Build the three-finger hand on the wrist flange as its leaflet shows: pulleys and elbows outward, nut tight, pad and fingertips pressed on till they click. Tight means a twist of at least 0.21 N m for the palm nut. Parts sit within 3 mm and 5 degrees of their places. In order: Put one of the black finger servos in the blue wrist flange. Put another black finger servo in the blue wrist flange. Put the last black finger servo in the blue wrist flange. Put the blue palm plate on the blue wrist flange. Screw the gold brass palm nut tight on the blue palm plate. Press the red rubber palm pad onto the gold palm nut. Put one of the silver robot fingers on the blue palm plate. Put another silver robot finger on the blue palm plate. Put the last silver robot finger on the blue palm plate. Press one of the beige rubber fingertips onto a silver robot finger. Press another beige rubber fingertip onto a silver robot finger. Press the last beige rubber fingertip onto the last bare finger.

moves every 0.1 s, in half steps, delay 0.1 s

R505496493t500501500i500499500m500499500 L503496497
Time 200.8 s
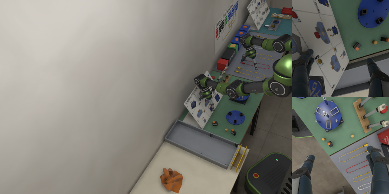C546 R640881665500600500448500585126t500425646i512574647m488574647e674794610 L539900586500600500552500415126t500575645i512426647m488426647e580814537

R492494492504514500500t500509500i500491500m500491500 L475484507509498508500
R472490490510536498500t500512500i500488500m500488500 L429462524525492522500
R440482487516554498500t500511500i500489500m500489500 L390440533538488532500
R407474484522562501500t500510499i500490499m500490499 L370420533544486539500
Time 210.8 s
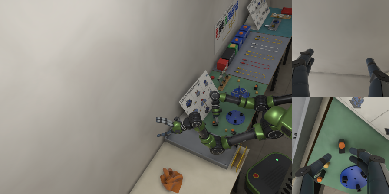C546 R553928564500600500500500600044t500469646i512530647m488530647e635888560 L449821482401487503487598487126t500575645i512426647m488426646e540890482

L504498500
R503506499
R502526501499504502500
R500546500499508502500
R500552500
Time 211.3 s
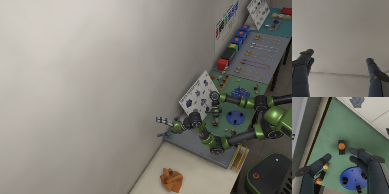C546 R552931564500600500501500600044t500469646i512530647m488530647e635888560 L450821483401487503487598487126t500575645i512426647m488426646e540890482

R500544500
R503532499
R504520500
R504512500
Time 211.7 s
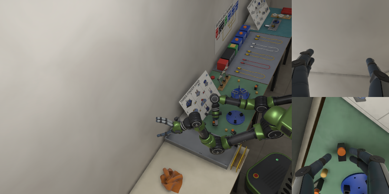C546 R552938564500600500504500600044t500469646i512530647m488530647e636890560 L449821483401488503487598487126t500575645i512426647m488426646e540890482

R504506500
hold
hold
hold
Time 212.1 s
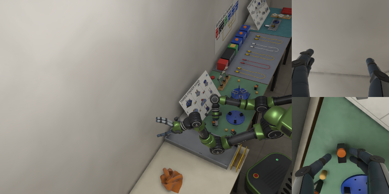C546 R552939564500600500503500600044t500469646i512530647m488530647e637891560 L450821483401488503487598487126t500575645i512426647m488426646e540890482

hold
hold
hold
R502498501
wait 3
R502500501
R499500502
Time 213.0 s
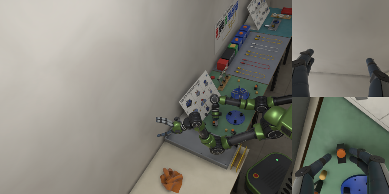C546 R552939564500600500504500600044t500469646i512530647m488530647e636890560 L449821483401488503487598487126t500575645i512426647m488426646e540890482

R499500502
hold
R502498501
hold
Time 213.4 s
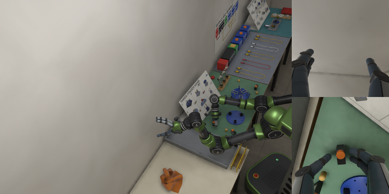C546 R551940565500600500504500600044t500469646i512530647m488530647e636889560 L449821483401488503487598487126t500575645i512426647m488426646e540890482

hold
hold
Rt500504500i500496500m500496500
Rt500505500i500495500m500495500
Rt500505500
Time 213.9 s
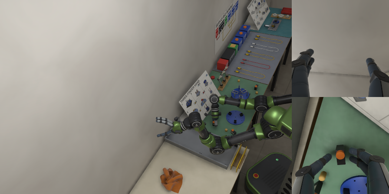C546 R551940565500600500504500600040t500471646i512528647m488528647e636889560 L450821483401488503487598487126t500575645i512426647m488426646e540890482

Rt500505500i500495500m500495500
Rt500505500i500495500m500495500
Rt500505500i500495500m500495500
Rt500505500i500495500m500495500
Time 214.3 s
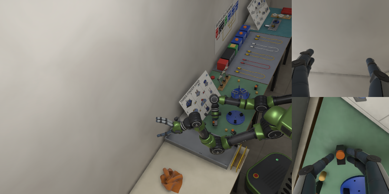C546 R551939565500600500504500600028t500477645i512522646m488522646e636889560 L450821483401488503487598487126t500575645i512426647m488426646e540890482

Rt500505500i500495500m500495500
Rt500505500i500495500m500495500
Rt500505500i500495500m500495500
Rt500501500i500495500m500495500
Rt500504498i500498499m500498499
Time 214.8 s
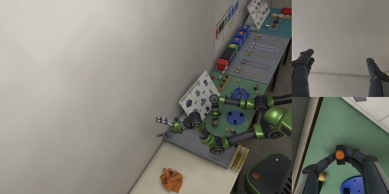C546 R551939565500600500504500600017t500483646i512517647m488517647e636889560 L450821483401488503487598487126t500575645i512426647m488426646e540890482

Rt500508497i500495498m500495498
Rt500512495i500493497m500493497
hold
Ri500491497m500491497
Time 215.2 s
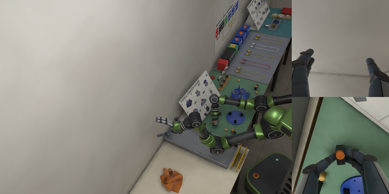C546 R551940565500600500503500600015t500484645i512517647m488516647e636889560 L449821483401488503487598487126t500575645i512426647m488426646e540890482

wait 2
R503496499 L503494499
R503488499e497484501 L503488499e499492502
R503476499e497472501 L504476500e501480503
R504462500e497458501 L504462500e501466503
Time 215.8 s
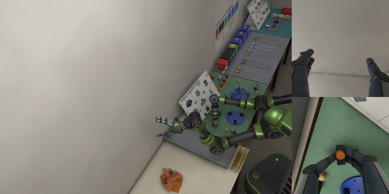C546 R551939565500600500504500600015t500484645i512517647m488516647e636888560 L449821483401488503487598487126t500575645i512426647m488426646e540890482

R504448500e497448501 L504448500e501452503
R504438500e497442501 L505436498e497442503
R504436500e496440500 L505436498e497440503
R503438499e496440500 L503438499e497444501
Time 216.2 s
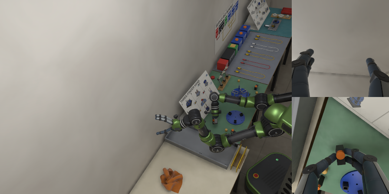C546 R551932565500600500503500600015t500484645i512517647m488516647e636882560 L449814483401487503487598487126t500575645i512426647m488426646e539883482

R503442497e496442500 L503442499e499446502
R503446497e497442501 L503446499e501450503
R505446498e498442499 L504444500e501448503
R504444500e497440501 L505444498e501448503
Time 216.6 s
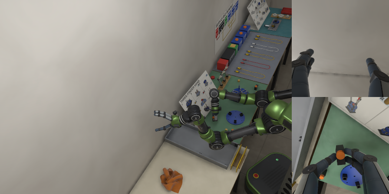C546 R551922565500600500503500600015t500484645i512517647m488516647e636873560 L449804483401488503487598487126t500575645i512426647m488426646e539873482

R504444500e497440501 L505444498e501448503
R504446500e497440501 L505446498e501450503
R504446500e497440501 L504444500e501448503
R504444500e497440501 L504444500e501446503
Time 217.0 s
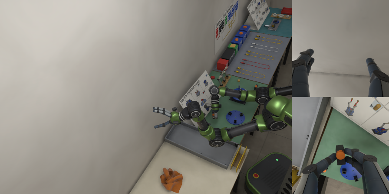C546 R551914565500600500503500600015t500484645i512517647m488516647e636865560 L449795483401488503487598487126t500575645i512426647m488426646e539865482

R503444499e496438500 L504442500e501446503
R503446499e496440500 L504446500e501448503
R503448499t500509497e496442500 L503446499e501450503
R505448498e497444501 L503448499e501452503
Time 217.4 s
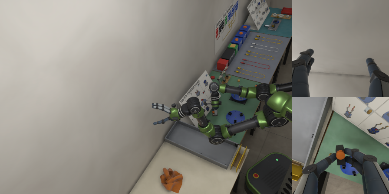C546 R551905565500600500504500600015t500484645i512517647m488516647e636856560 L450786483401488503487598487126t500575645i512426647m488426646e539856482

R505448498e497442501 L503448499e501450503
R505446498e497440501 L505446498e502450501
R504444500e496438500 L505444498e501448503
R504448500e496438500 L505446498e502450501
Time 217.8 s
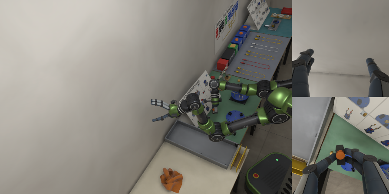C546 R551897565500600500503500600015t500484645i512516647m488516647e636848560 L449778483401488503487598487126t500575645i512426647m488426646e539848482

R504456500e497440501 L504456500e506456502
R504468500e497452501 L504468500e506470502
Re497468501
hold
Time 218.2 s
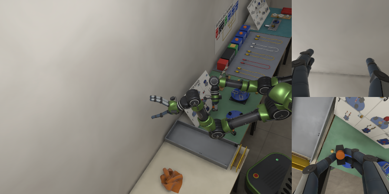C546 R551889565500600500504500600015t500484645i512516647m488516647e636839560 L449771483401487503487598487126t500575645i512426647m488426646e539840482

hold
hold
hold
R507492503502502501500
R529478530501510503500
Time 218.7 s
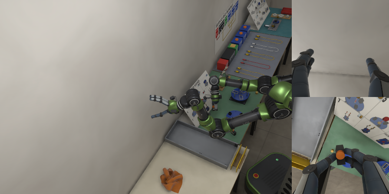C546 R551889565500600500504500600015t500484645i512516647m488516647e636838560 L449770483401488503487598487126t500575645i512426647m488426646e540839482

R553464560503520508500
R576468587504526515500
R589480602505526519500
R595496609506522522500
